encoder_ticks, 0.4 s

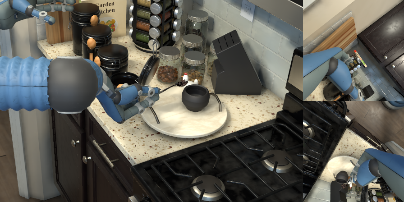R joints 95 34 61 107 27 51 108, 828 -148 1039, 100 8 -6, -7 18 -98, 0, tips 26 63 198, 30 85 200, 11 72 101, -19 69 90. L joints 118 46 14 126 -37 82 52, 703 307 1175, 74 -68 -2, -68 -73 -9, 154, tips 26 17 196, 37 -167 199, 7 -168 200, -22 -169 194. Torso joints 380. Camera 128 -1282 1891, 44 71 -55, 87 -50 5
3127,2431,2743,3261,2351,2633,3278,0,26,63,198,30,85,200,11,72,101,-19,69,90,3386,2570,2203,3485,1625,2984,2640,154,26,17,196,37,-167,199,7,-168,200,-22,-169,194,380

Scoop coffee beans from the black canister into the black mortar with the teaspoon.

3231,2328,2671,3091,2728,2582,2950,0,31,82,192,33,66,193,11,72,101,-19,69,90,3388,2571,2202,3487,1623,2984,2641,154,26,17,196,37,-167,199,7,-168,200,-22,-169,194,380
